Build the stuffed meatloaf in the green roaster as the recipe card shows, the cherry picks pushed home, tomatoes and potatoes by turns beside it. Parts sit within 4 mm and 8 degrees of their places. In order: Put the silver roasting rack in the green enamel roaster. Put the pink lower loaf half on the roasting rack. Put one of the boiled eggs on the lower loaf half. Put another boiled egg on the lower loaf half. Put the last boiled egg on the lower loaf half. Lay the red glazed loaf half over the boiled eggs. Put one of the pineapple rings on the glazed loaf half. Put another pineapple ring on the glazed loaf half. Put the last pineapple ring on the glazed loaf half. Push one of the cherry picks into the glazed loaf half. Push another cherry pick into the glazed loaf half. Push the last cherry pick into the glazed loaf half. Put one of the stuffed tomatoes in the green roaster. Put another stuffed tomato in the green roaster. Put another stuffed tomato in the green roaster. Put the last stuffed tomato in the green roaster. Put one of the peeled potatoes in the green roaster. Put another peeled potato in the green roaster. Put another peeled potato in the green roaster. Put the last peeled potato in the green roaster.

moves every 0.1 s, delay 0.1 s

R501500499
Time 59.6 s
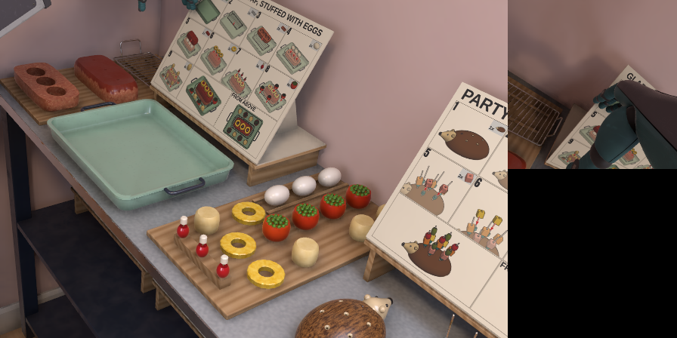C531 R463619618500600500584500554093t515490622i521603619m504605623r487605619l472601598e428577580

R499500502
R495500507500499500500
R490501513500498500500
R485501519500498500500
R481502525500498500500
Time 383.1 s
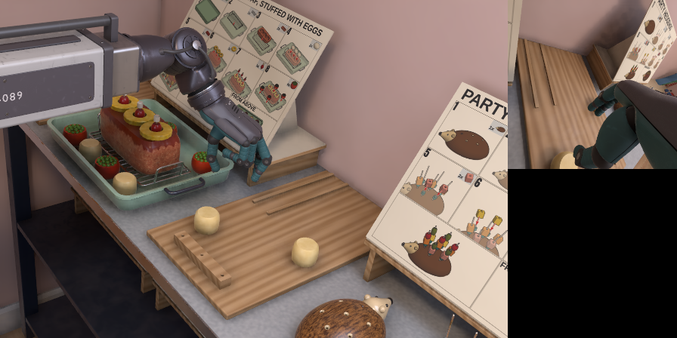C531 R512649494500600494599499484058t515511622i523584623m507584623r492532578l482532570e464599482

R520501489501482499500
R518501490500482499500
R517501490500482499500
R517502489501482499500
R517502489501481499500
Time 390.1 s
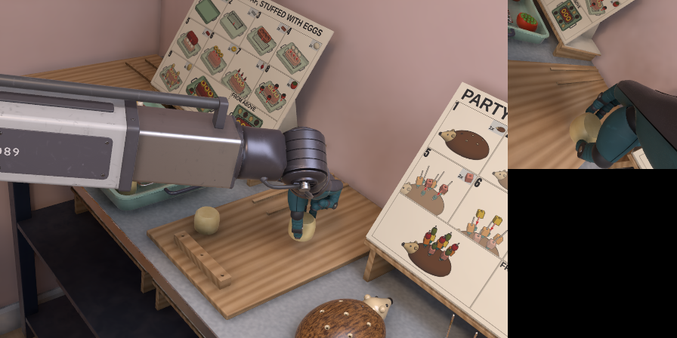C531 R540659476508600505532493595039t515519622i524573623m506573623r492528564l483531556e507609440

R484488526500483500500i499493499
R482492528501482500500
R479496529501482501500
R478499529500482501500
R479499530500482501500
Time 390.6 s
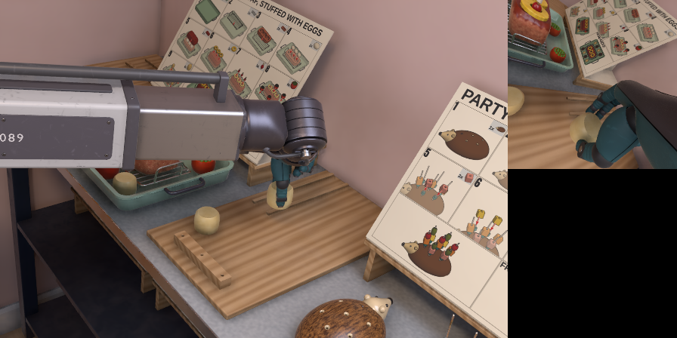C531 R529654490506600507500493600039t515519622i524573623m506573623r492528564l483531556e507604450

R481498529501482501500
R482498528501482500500
R481499529500482500500
R480498529500482501500
R480497529500482501500
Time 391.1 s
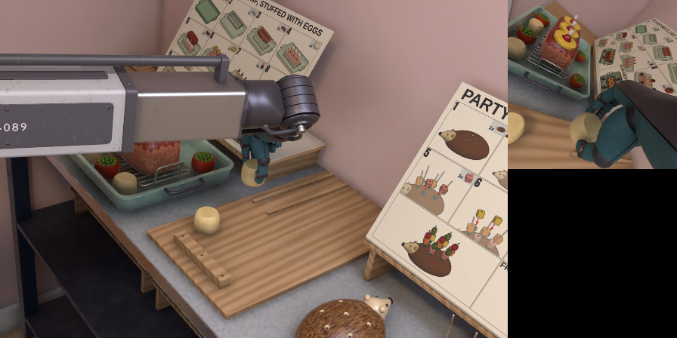C531 R518653505503600508467494594039t515519622i524573623m506573623r492528564l483531556e506603464

R480498529501482500500
R480499530501482500500
R480499531500483501500
R479498533500485501500
R478498535500487501500
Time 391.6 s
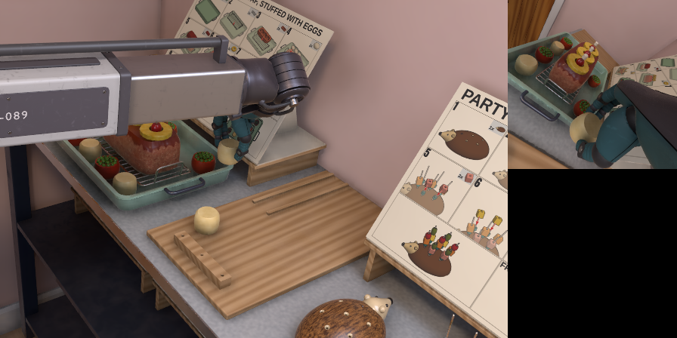C531 R507652519501600509441493580039t515519622i524573623m506573623r492528564l483531556e505603482

R477498537500490500500
R477498538501492500500
R477499537501492500500
R476500536500492501500t500514497m501493498
R475500537500492501500
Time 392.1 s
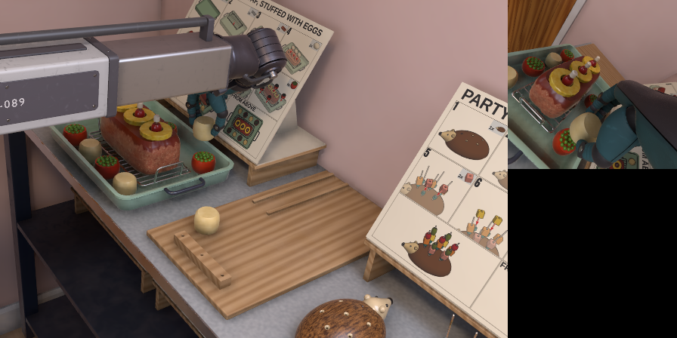C531 R492652541499600508425494566039t515519622i524573623m506573623r492528564l483531556e498602503

R475500537501492500500
R475501537501492500500
R476500536501491500500
R477499536501491501500
R477498536500492501500
